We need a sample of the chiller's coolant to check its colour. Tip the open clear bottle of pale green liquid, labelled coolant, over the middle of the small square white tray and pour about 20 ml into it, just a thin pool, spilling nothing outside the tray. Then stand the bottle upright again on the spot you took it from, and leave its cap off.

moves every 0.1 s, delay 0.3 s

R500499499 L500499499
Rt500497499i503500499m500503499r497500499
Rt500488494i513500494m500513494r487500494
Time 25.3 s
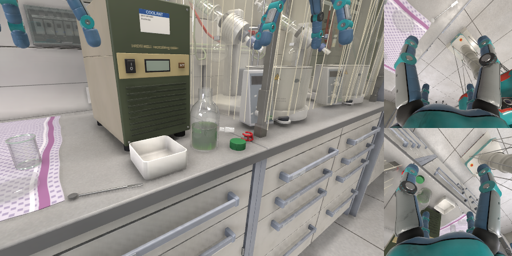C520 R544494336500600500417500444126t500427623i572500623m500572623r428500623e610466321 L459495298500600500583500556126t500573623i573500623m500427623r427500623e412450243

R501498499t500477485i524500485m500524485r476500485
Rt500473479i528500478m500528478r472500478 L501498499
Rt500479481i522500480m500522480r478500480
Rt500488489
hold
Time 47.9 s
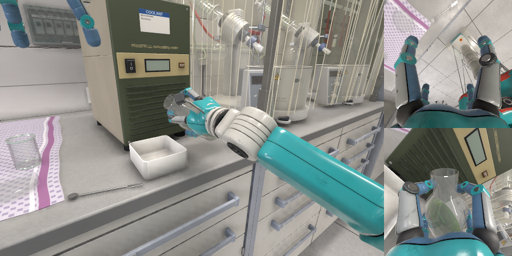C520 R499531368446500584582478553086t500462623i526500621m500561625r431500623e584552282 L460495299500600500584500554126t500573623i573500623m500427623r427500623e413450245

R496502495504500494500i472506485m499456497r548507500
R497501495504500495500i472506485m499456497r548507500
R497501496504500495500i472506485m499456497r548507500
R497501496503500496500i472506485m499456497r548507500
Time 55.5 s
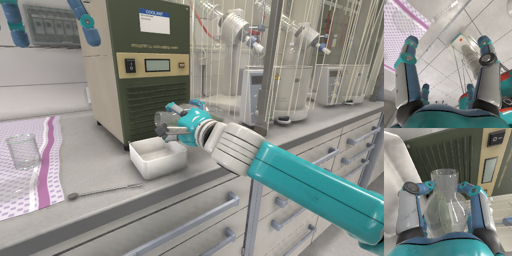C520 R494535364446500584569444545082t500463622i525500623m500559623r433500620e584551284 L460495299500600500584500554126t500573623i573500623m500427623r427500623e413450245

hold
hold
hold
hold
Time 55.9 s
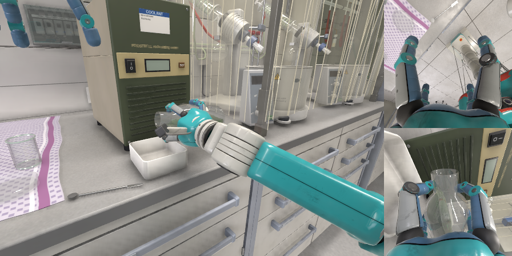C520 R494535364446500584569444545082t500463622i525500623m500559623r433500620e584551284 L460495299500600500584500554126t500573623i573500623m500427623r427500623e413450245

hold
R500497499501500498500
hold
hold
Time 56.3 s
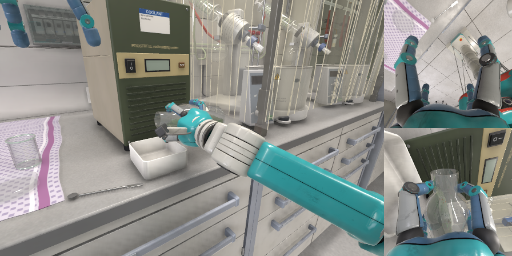C520 R494535364446500584569444545082t500463622i525500623m500559623r433500620e584551284 L460495299500600500584500554126t500573623i573500623m500427623r427500623e413450245

hold
hold
hold
R501497499
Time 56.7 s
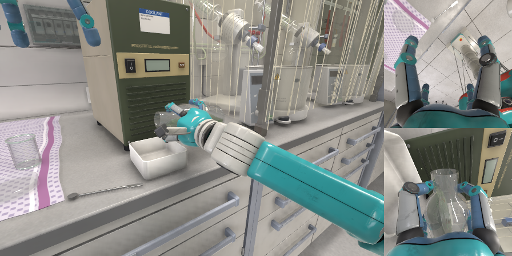C520 R494535364446500584569443545082t500463622i525500623m500559623r433500620e584551284 L460495299500600500584500554126t500573623i573500623m500427623r427500623e413450245

hold
hold
hold
hold
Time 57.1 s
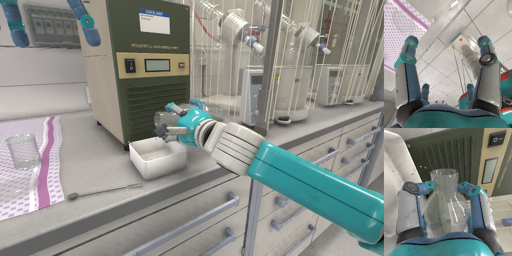C520 R494535365446500584569443545082t500463622i525500623m500559623r433500620e584551284 L460495299500600500584500554126t500573623i573500623m500427623r427500623e413450245

hold
hold
hold
hold
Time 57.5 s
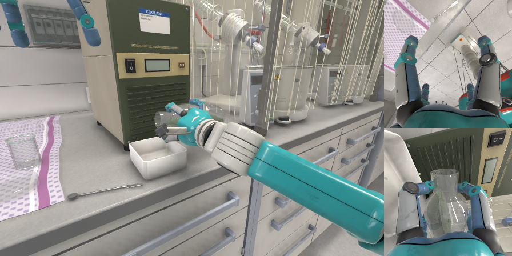C520 R494535365446500584569443545082t500463622i525500623m500559623r433500620e584551284 L460495299500600500584500554126t500573623i573500623m500427623r427500623e413450245

hold
hold
hold
hold
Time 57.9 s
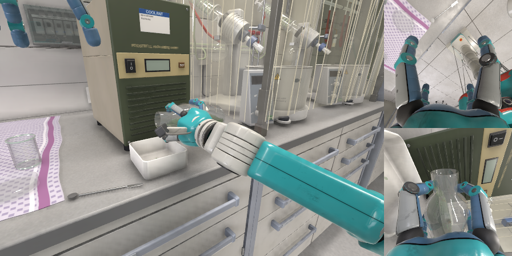C520 R494535365446500584569443545082t500463622i525500623m500559623r433500620e584551284 L460495299500600500584500554126t500573623i573500623m500427623r427500623e413450245

hold
hold
R500496498502500498500
R500496498502500497500
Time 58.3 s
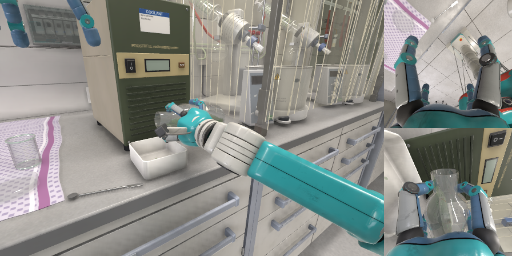C520 R494535365446500584569443545082t500463622i525500623m500559623r433500620e584551284 L460495299500600500584500554126t500573623i573500623m500427623r427500623e413450245

hold
hold
hold
hold
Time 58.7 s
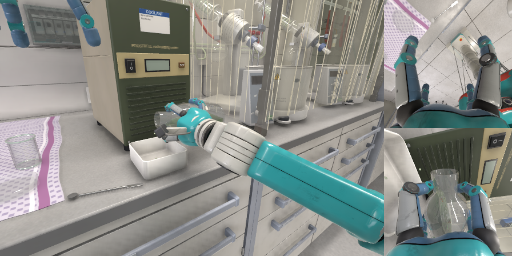C520 R494535364446500584568441544082t500463622i525500623m500559623r433500620e584551284 L460495299500600500584500554126t500573623i573500623m500427623r427500623e413450245

hold
hold
hold
hold
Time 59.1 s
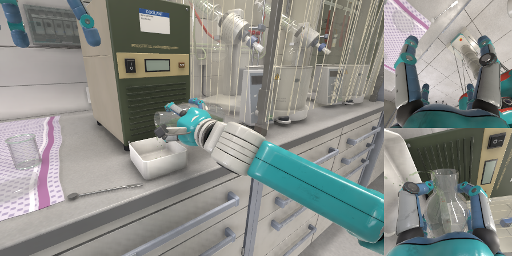C520 R494535364446500584568441544082t500463622i525500623m500559623r433500620e584551284 L460495299500600500584500554126t500573623i573500623m500427623r427500623e413450245

R501497499
hold
hold
hold
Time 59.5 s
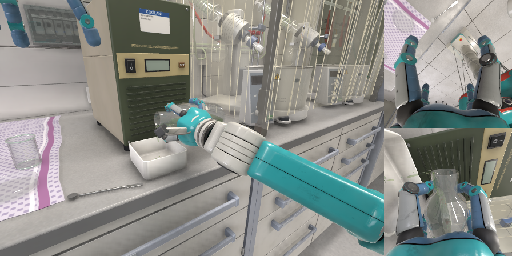C520 R494535364446501584568441544082t500463622i525500623m500559623r433500620e584551284 L460495299500600500584500554126t500573623i573500623m500427623r427500623e413450245

hold
hold
hold
hold
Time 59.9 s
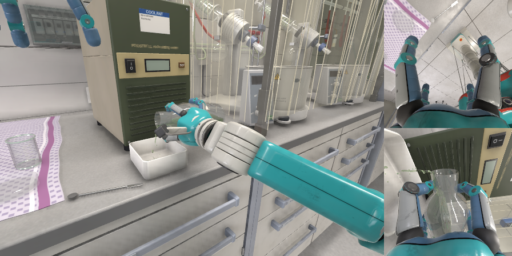C520 R494535364446500584568441544082t500463622i525500623m500559623r433500620e584551284 L460495299500600500584500554126t500573623i573500623m500427623r427500623e413450245

hold
hold
hold
hold
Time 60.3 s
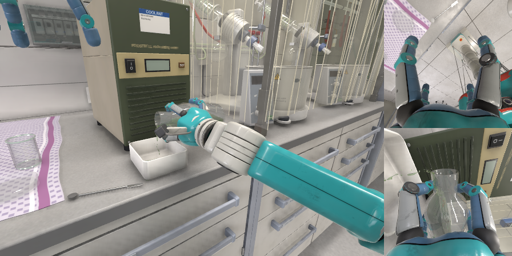C520 R494535364446501584568441544082t500463622i525500623m500559623r433500620e584551284 L460495299500600500584500554126t500573623i573500623m500427623r427500623e413450245

hold
hold
hold
hold
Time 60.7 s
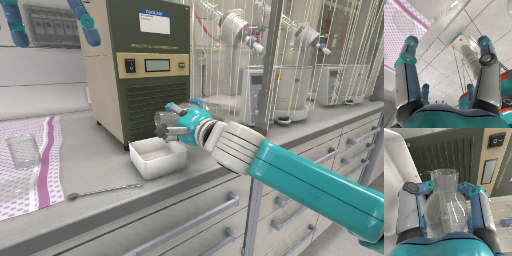C520 R494535364446501584568441544082t500463622i525500623m500559623r433500620e584551284 L460495299500600500584500554126t500573623i573500623m500427623r427500623e413450245

hold
hold
hold
hold
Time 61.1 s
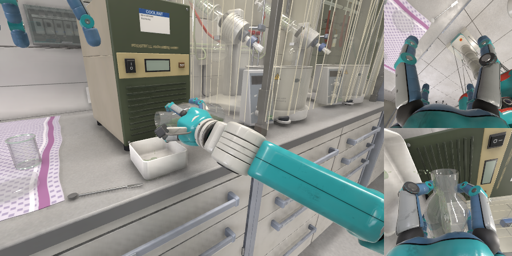C520 R494535364446500584568441544082t500463622i525500623m500559623r433500620e584551284 L460495299500600500584500554126t500573623i573500623m500427623r427500623e413450245

hold
hold
hold
hold
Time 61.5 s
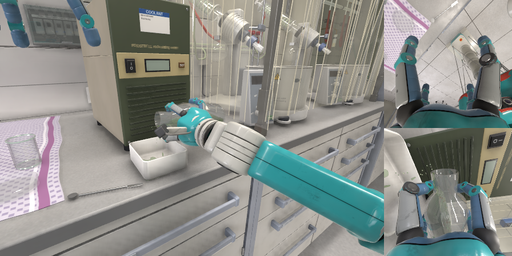C520 R494535364446500584568441544082t500463622i525500623m500559623r433500620e584551284 L460495299500600500584500554126t500573623i573500623m500427623r427500623e413450245

hold
hold
hold
hold
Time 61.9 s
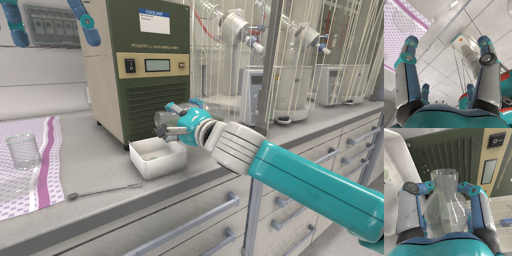C520 R494535364446500584568441544082t500463622i525500623m500559623r433500620e584551284 L460495299500600500584500554126t500573623i573500623m500427623r427500623e413450245

hold
hold
hold
hold
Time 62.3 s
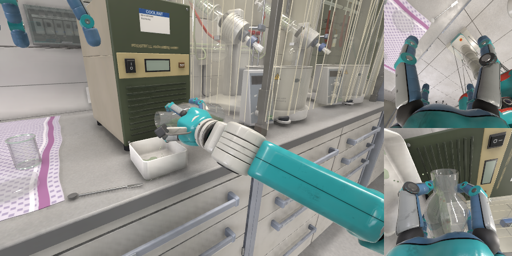C520 R494535364446501584568441544082t500463622i525500623m500559623r433500620e584551284 L460495299500600500584500554126t500573623i573500623m500427623r427500623e413450245

hold
hold
hold
hold
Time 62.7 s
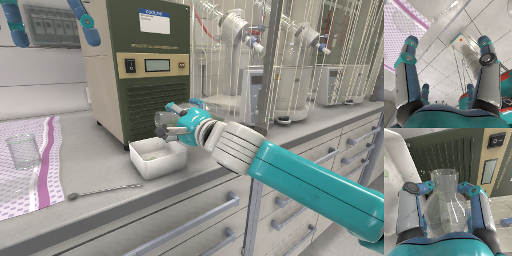C520 R494535364446500584568441544082t500463622i525500623m500559623r433500620e584551284 L460495299500600500584500554126t500573623i573500623m500427623r427500623e413450245

hold
hold
hold
hold
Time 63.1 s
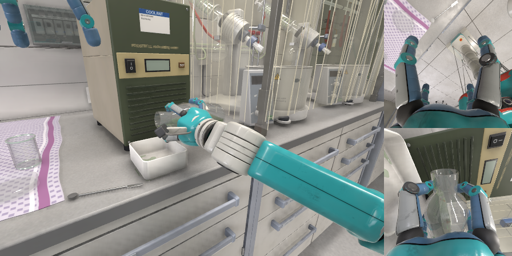C520 R494535364446500584568441544082t500463622i525500623m500559623r433500620e584551284 L460495299500600500584500554126t500573623i573500623m500427623r427500623e413450245

hold
hold
hold
hold
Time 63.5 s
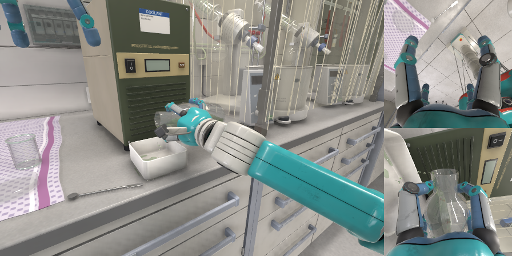C520 R494535364446500584568441544082t500463622i525500623m500559623r433500620e584551284 L460495299500600500584500554126t500573623i573500623m500427623r427500623e413450245

hold
hold
hold
hold
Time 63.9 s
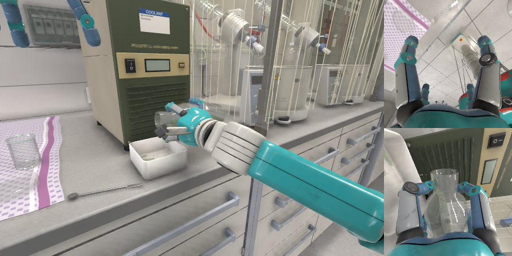C520 R494535364446500584568441544082t500463622i525500623m500559623r433500620e584551284 L460495299500600500584500554126t500573623i573500623m500427623r427500623e413450245

hold
hold
hold
hold
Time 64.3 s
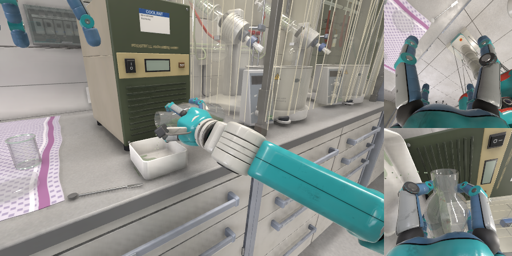C520 R494535364446500584568441544082t500463622i525500623m500559623r433500620e584551284 L460495299500600500584500554126t500573623i573500623m500427623r427500623e413450245

hold
hold
hold
hold
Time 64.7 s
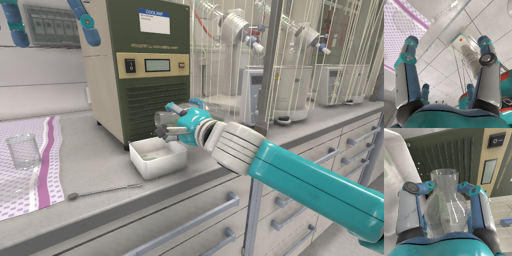C520 R494535364446500584568441544082t500463622i525500623m500559623r433500620e584551284 L460495299500600500584500554126t500573623i573500623m500427623r427500623e413450245

hold
hold
hold
hold
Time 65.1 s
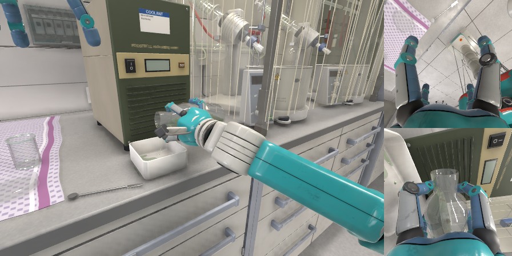C520 R494535364446500584568441544082t500463622i525500623m500559623r433500620e584551284 L460495299500600500584500554126t500573623i573500623m500427623r427500623e413450245

hold
hold
hold
hold
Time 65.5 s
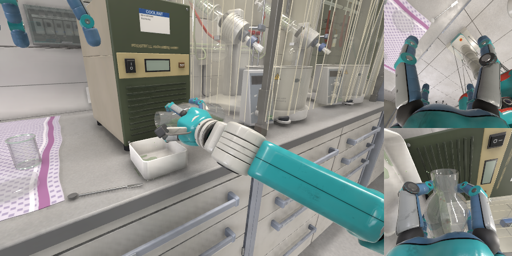C520 R494535364446500584568441544082t500463622i525500623m500559623r433500620e584551284 L460495299500600500584500554126t500573623i573500623m500427623r427500623e413450245

hold
R500497499
R500496499502500498500
hold
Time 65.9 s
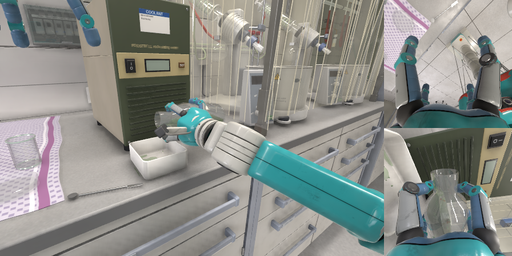C520 R494535364446500584568441544082t500463622i525500623m500559623r433500620e584551284 L460495299500600500584500554126t500573623i573500623m500427623r427500623e413450245

hold
hold
hold
hold
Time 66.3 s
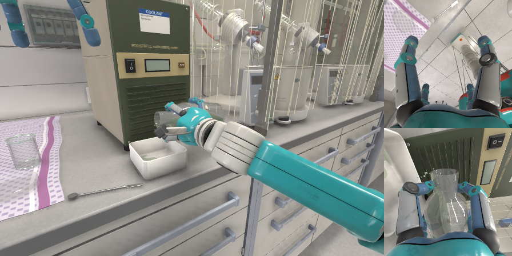C520 R494534364446500584568440543082t500463622i525500623m500559623r433500620e584551285 L460495299500600500584500554126t500573623i573500623m500427623r427500623e413450245

hold
hold
hold
hold
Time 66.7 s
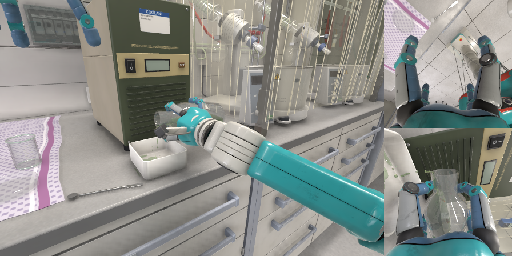C520 R494534364446500584568440543082t500463622i525500623m500559623r433500620e584551285 L460495299500600500584500554126t500573623i573500623m500427623r427500623e413450245

hold
hold
hold
hold
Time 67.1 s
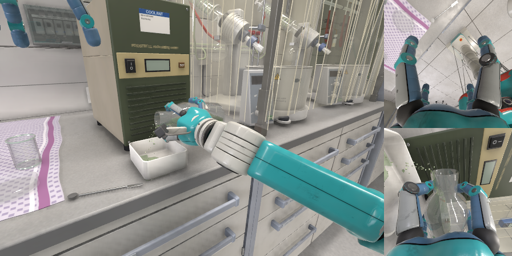C520 R494534364446500584568440543082t500463622i525500623m500559623r433500620e584551285 L460495299500600500584500554126t500573623i573500623m500427623r427500623e413450245

hold
hold
hold
hold
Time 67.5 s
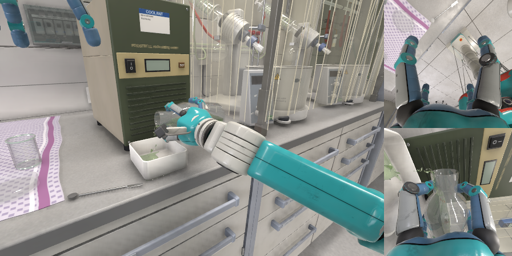C520 R494534364446500584568440543082t500463622i525500623m500559623r433500620e584551285 L460495299500600500584500554126t500573623i573500623m500427623r427500623e413450245

hold
hold
hold
hold
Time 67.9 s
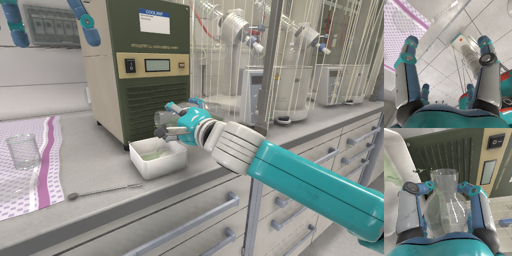C520 R494534364446500584568440543082t500463622i525500623m500559623r433500620e584551285 L460495299500600500584500554126t500573623i573500623m500427623r427500623e413450245

hold
hold
hold
hold
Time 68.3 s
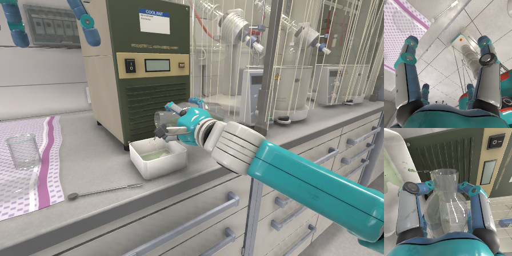C520 R494534364446500584568440543082t500463622i525500623m500559623r433500620e584551285 L460495299500600500584500554126t500573623i573500623m500427623r427500623e413450245

hold
R501498499500500500500
hold
R501499499499500501500
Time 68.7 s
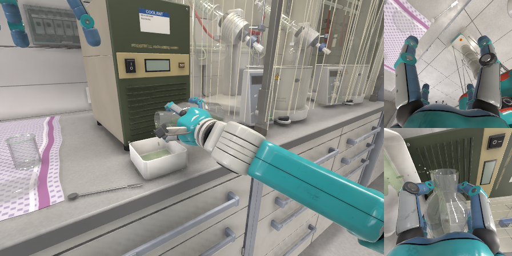C520 R494534364446500584568440543082t500463622i525500623m500559623r433500620e584551285 L460495299500600500584500554126t500573623i573500623m500427623r427500623e413450245

R501499499498500502500
R500499499498500503500
R500499499499500503500
R500499499499500502500
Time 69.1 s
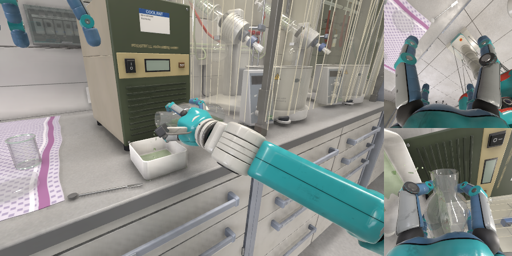C520 R495535365446501584569444545082t500463622i525500623m500559623r433500620e584551284 L460495299500600500584500554126t500573623i573500623m500427623r427500623e413450245

hold
hold
hold
hold
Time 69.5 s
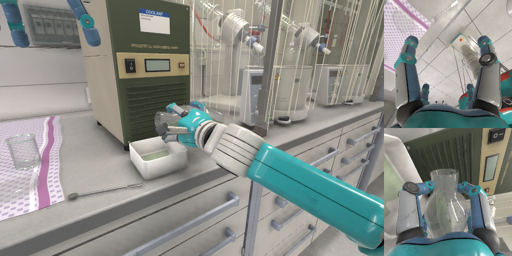C520 R495536365446500584572448546082t500463622i525500623m500559623r433500620e583552282 L460495299500600500584500554126t500573623i573500623m500427623r427500623e413450245

hold
hold
hold
hold
